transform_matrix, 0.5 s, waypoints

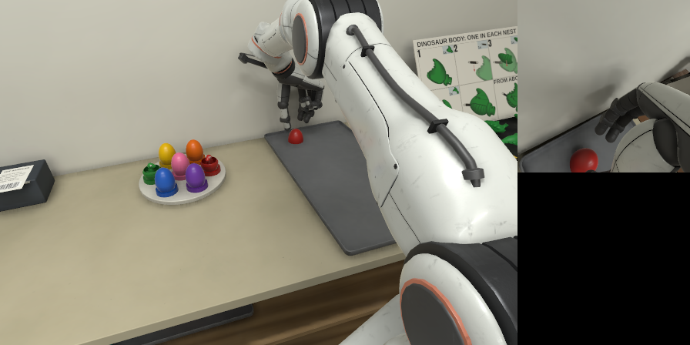R 777 -430 76, 0 0 -100, 17 -99 0, 56, tips 22 28 177, 34 105 178, 9 105 178, -14 57 94, -31 56 85. Base. Camera 42 215 521, 70 -47 -55, -59 -81 -6
matrix: 0.985 0.171 0.001 0.777 0.171 -0.985 0.001 -0.430 0.001 -0.001 -1.000 0.076; gripper: 0.056; thumb: 0.022 0.028 0.177; index: 0.034 0.105 0.178; middle: 0.009 0.105 0.178; ring: -0.014 0.057 0.094; little: -0.031 0.056 0.085
base: 0.000 0.000 0.000

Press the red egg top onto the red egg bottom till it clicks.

matrix: 0.985 0.171 0.000 0.775 0.171 -0.985 0.002 -0.427 0.000 -0.002 -1.000 0.027; index: 0.034 0.106 0.178; little: -0.030 0.056 0.084
